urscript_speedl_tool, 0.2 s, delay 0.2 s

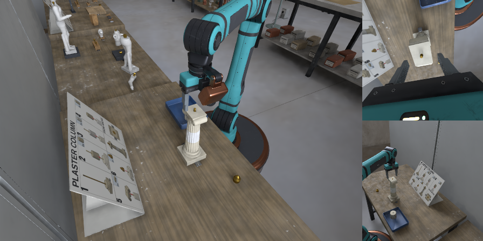R 60 438 556, 0 100 0, 89 0 47, 74. Camera 717, 1 68 73, 100 -2 0

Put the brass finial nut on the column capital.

speedl(in_tool([-0.147, 0.071, 0.011, 0.00, 0.00, 0.00]), a=5)
rq_move(84)
